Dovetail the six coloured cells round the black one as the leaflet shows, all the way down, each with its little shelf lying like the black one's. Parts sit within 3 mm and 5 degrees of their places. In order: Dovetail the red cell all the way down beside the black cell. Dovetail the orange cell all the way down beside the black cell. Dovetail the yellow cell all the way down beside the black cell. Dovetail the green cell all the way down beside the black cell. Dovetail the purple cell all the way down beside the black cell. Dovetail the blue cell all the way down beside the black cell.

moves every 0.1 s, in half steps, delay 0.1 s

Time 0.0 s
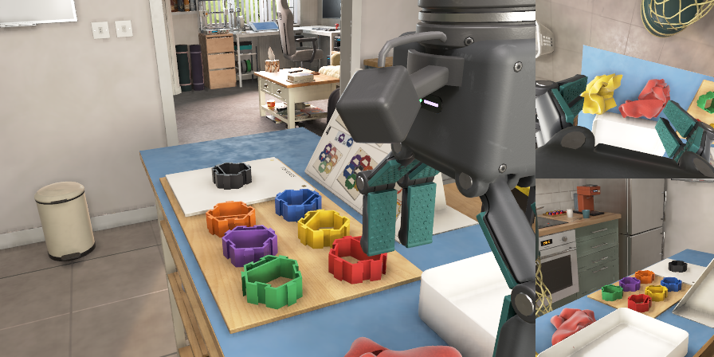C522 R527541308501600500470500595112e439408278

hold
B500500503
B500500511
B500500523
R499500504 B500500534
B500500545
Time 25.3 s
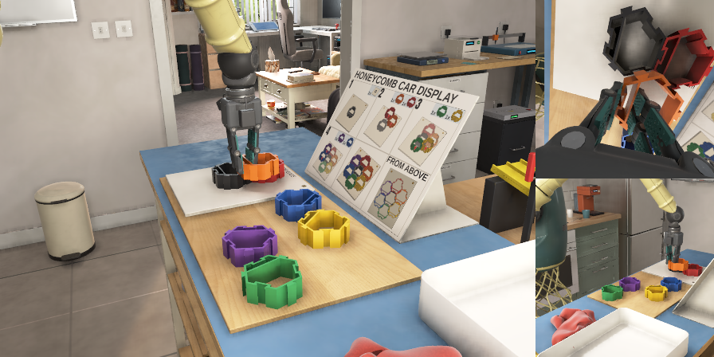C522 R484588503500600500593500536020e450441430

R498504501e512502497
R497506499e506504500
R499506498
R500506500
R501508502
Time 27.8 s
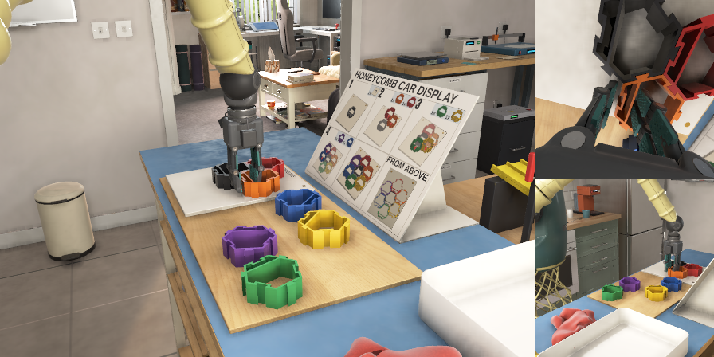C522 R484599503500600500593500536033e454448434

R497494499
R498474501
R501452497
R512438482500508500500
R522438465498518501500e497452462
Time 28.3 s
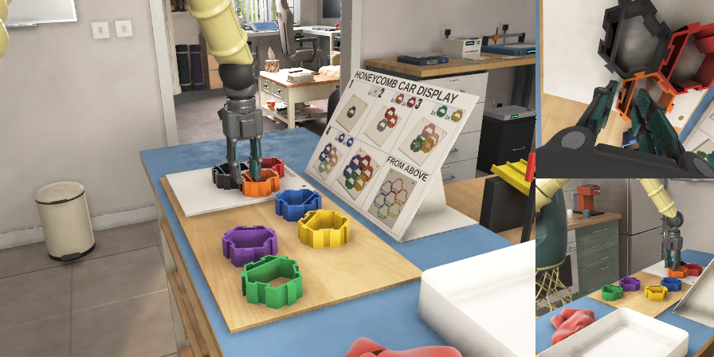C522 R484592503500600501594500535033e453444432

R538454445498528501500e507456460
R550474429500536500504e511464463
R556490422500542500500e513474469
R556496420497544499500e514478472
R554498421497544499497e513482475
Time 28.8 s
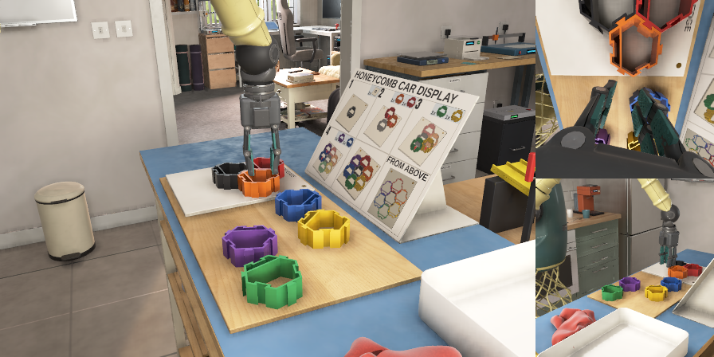C522 R496584485500600501600500505037e454434422

R556500420500546500500
R555502418500546500500
R554504421497542499500
R550508427497536499500
R543516437499530498500
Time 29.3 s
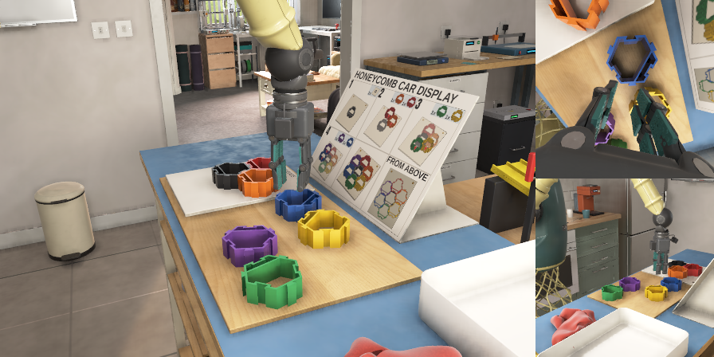C522 R510584464500600500594500465034e459430415

R531524455500522500500
R519526473500514500500
R507516491
R501506497
R498500501499500498500e501500502
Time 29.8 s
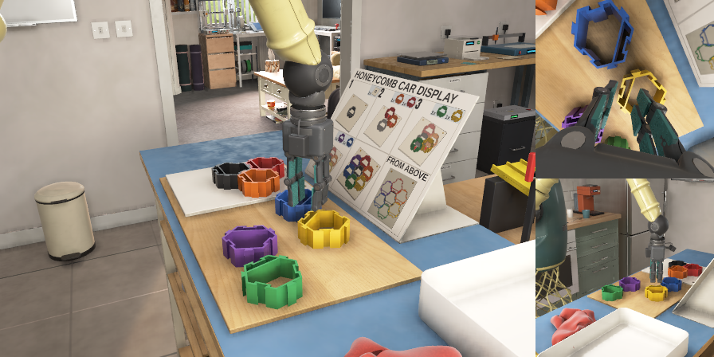C522 R516589455500600501587501451034e465431414

hold
R500500500
R500504500
R498518501
R498536501
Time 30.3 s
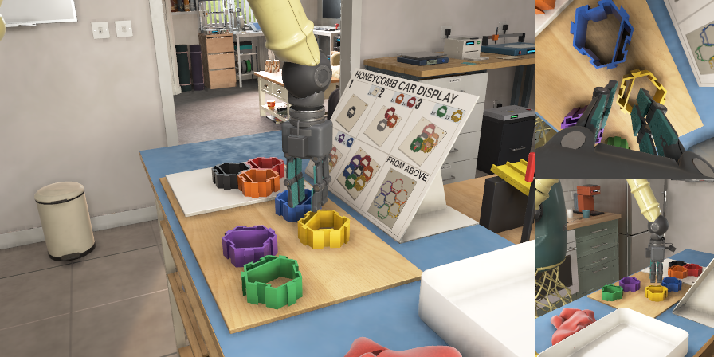C522 R516590455500600500587500451034e465431414

R498546501e511532526
R501546502e504534531
R500534500
R497522499
R498510501500500500500
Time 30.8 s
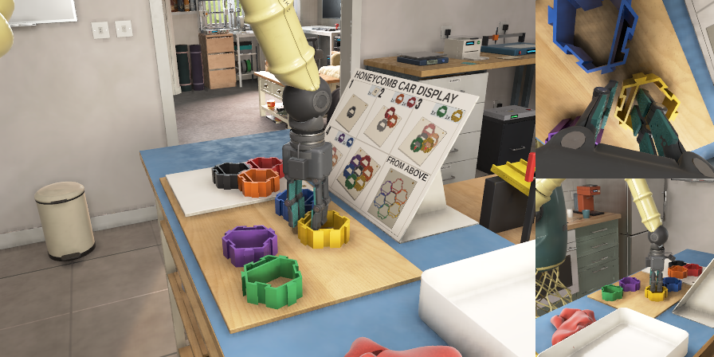C522 R516601455500600500587500451034e468439420

R500504500
hold
R500500500500500500466
hold
hold
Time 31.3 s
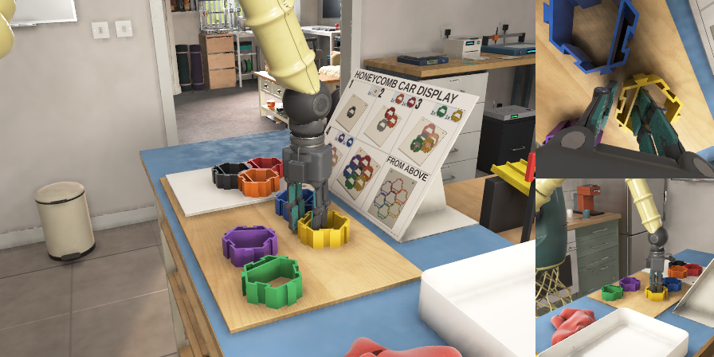C522 R516602456500600500587500451028e468440421

hold
hold
hold
R497474499
R496448502500498500500
R485426511500494500500
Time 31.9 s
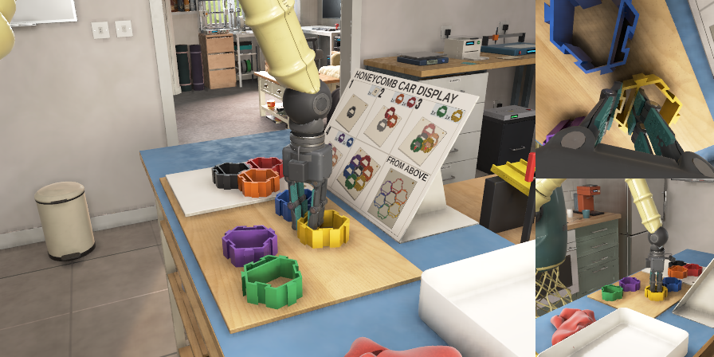C522 R516600456500600500587500451020e467438420

R467422525500486500500
R444440543500476500500
R426464557498468501500e447480503
R416484563498462501500
R415496566501458502500
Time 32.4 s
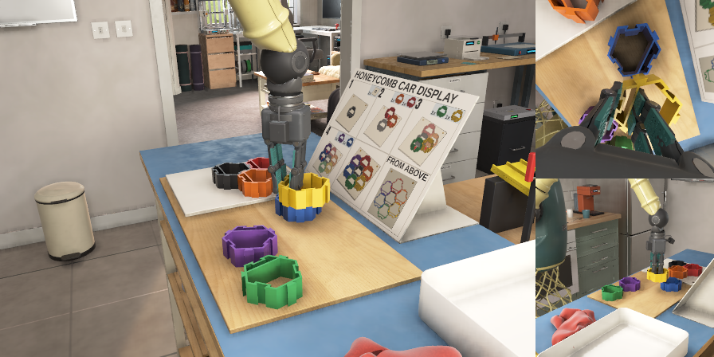C522 R505584464500600500594500467020e453429417

R412500565501456502500
R412498565501454502500e474504511
R414500564501456502500e495502504
R417500565501458502500e497506508
R423502560501462502500e500508511
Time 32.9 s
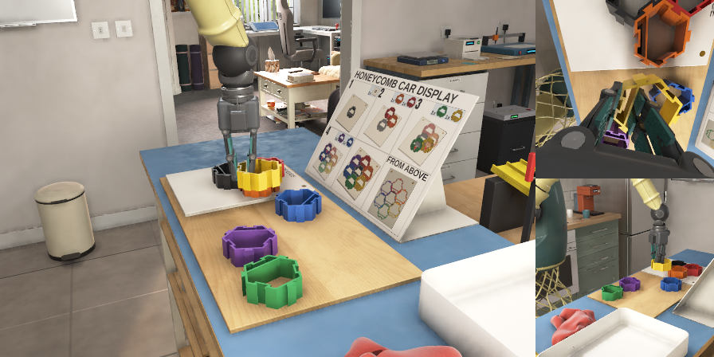C522 R482583482500600499600500507020e444429421

R429506554503468501500e505512511
R440510543503476501500e503514512
R455514532500484500500e505516513
R472514521500490500500e515514511
R485514511501494502500e518512507
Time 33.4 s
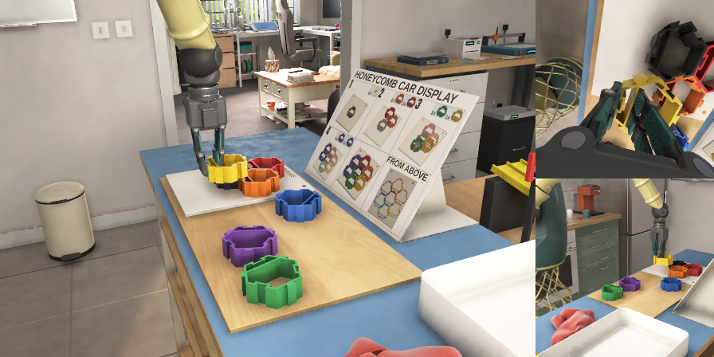C522 R464585495500600499594500533020e444433425

R495510504e512508504
Re504504500
hold
hold
hold
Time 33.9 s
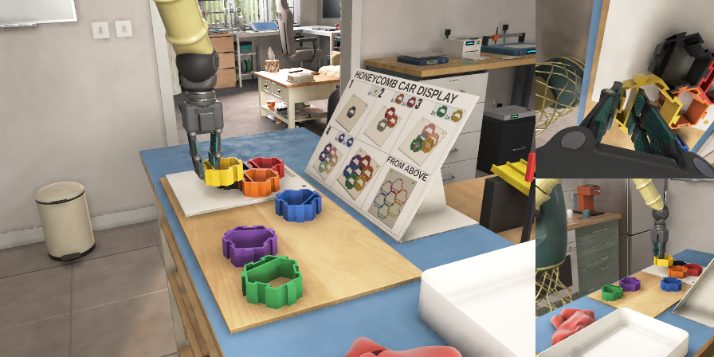C522 R463588496499600500593501536020e446435426

R499504498
R497508499
R497508499501498497500
R500506500
R500504500500500500500
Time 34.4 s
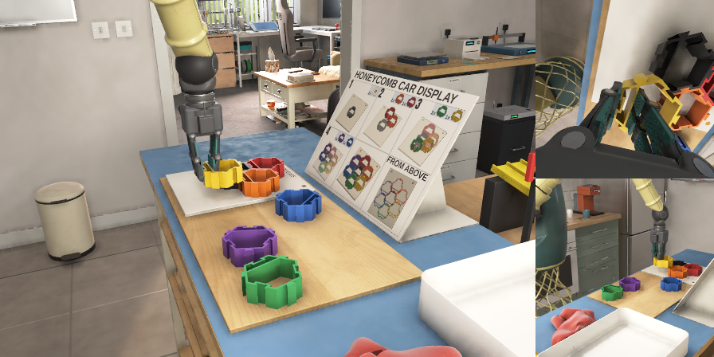C522 R462589496500600500593500536020e446435426

R500504500
R501506502
R501508502
R500508500
R500510500
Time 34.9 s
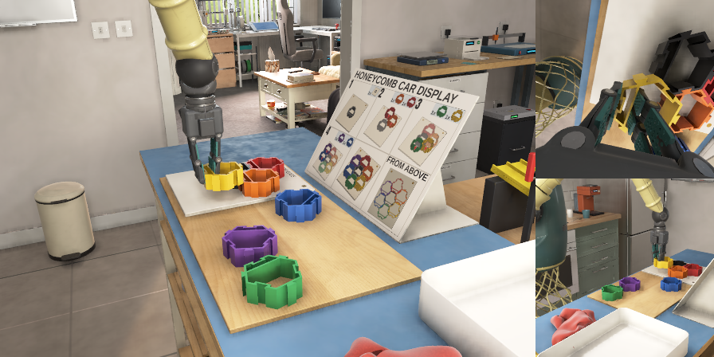C522 R463591496500600500593500536020e446436427

R500512500
R500512500
R499510498
R499510498
R500510500
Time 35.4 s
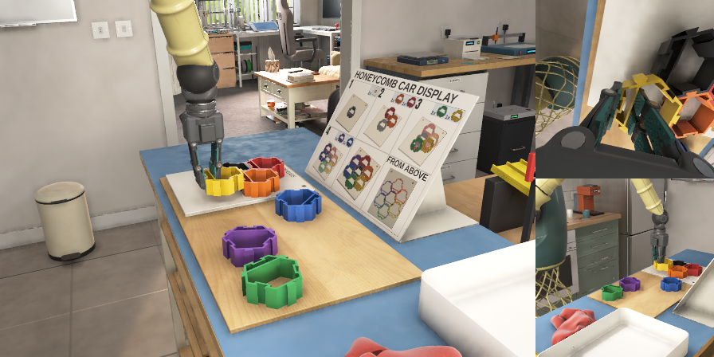C522 R463594496500600500593500536020e446438429

R498510501
R498510501e506506504
R500510500e507508506
R500510500e504508505
R500512500e502508506
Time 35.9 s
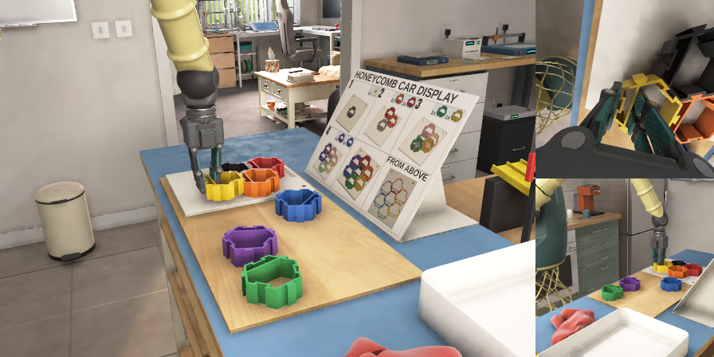C522 R463597497500600500593500536020e447440430

R499510498e502506506
R499506498e502504504
R500504500
hold
hold
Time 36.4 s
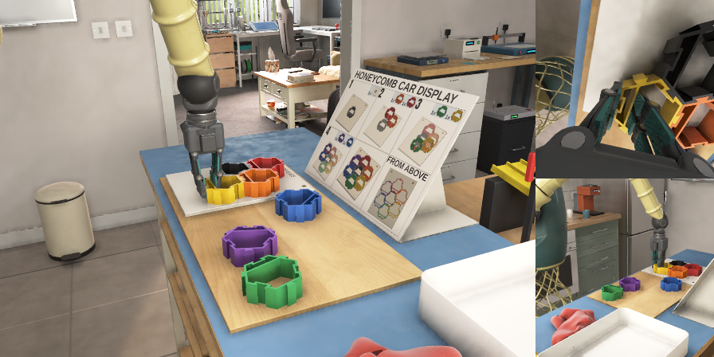C522 R463599496500600500593500536020e447442432

R500502500500500500515
R499502498500500500513
R497500499
R498498501
R500486500
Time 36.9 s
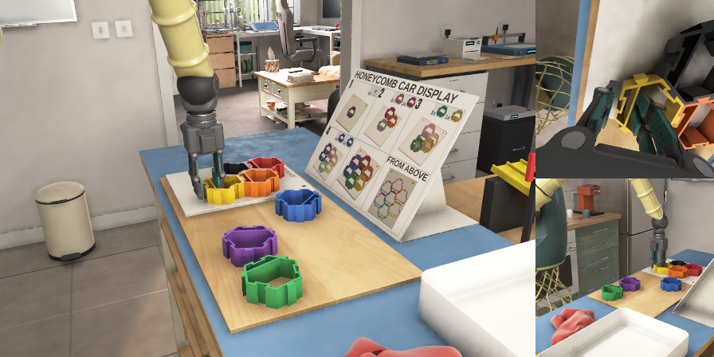C522 R463599496501600500593500536033e447442432

R500464500
R504442490500504500500
R511432469500514500500
R521440446500524500500e502446447
R530462420500532500500e508452447
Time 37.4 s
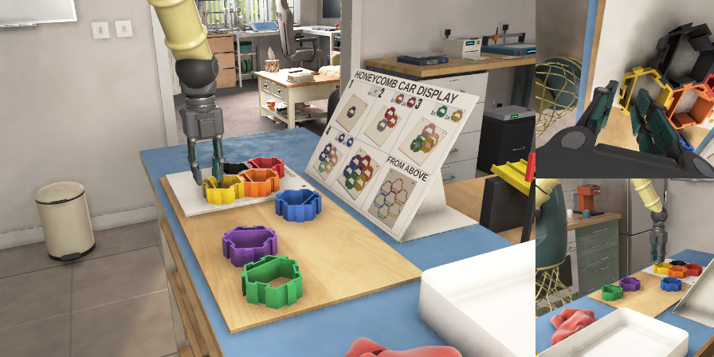C522 R464589494501600500595499532033e445434425

R537484407498540501500e505460455
R539494401498544501500
R537498402500546500504
R537500402500550500500
R537500402498550501500
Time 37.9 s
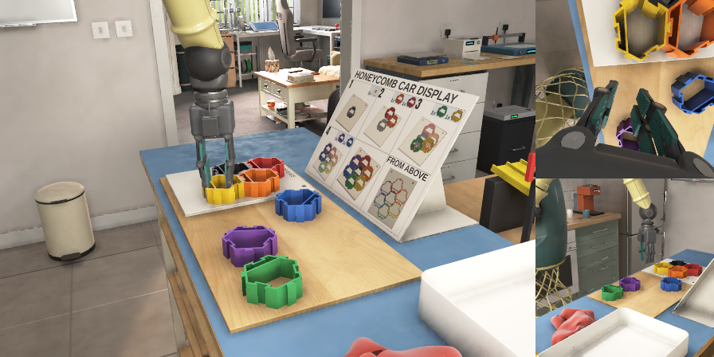C522 R473583469500600501600500496033e446423413

R539500401497552499497e485482480
R537498402497552499500e476484489
R535498403497550499500e486486486
R537500402499548498500e495490487
R540502403500544500500e505492485
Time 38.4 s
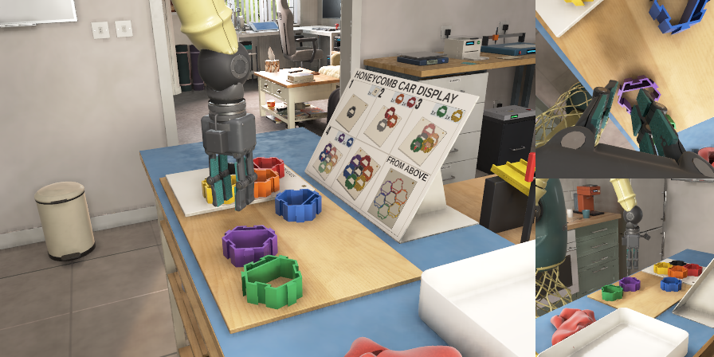C522 R483583443500600500586500450034e445418406

R537506407498540501500e511496489
R533512413497536499500e522500491
R527520430497528499500e526508500
R517528454497518499500e528514510
R509526475499510498500e522514512
